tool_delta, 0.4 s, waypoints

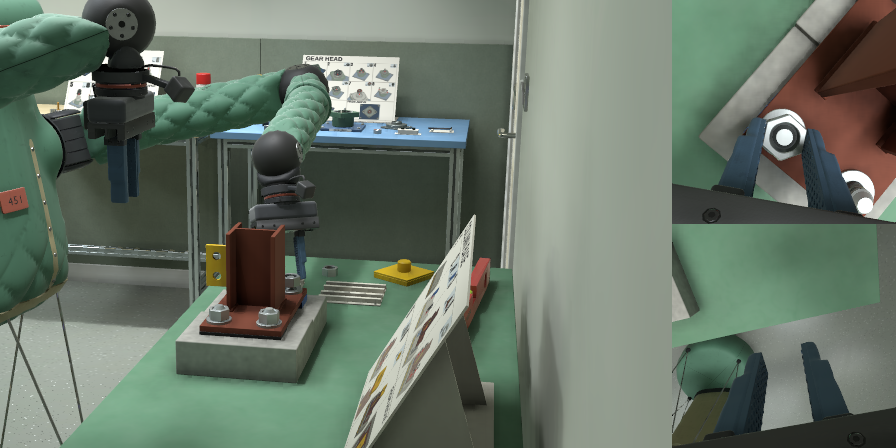R -263 267 1221, 0 100 0, -15 0 -99, 28. L -72 499 1627, 13 93 -35, -94 0 -34, 30. Camera 602, 0 24 97, 100 -2 0

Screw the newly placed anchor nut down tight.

R500500500500500500500 L500498501486500535496
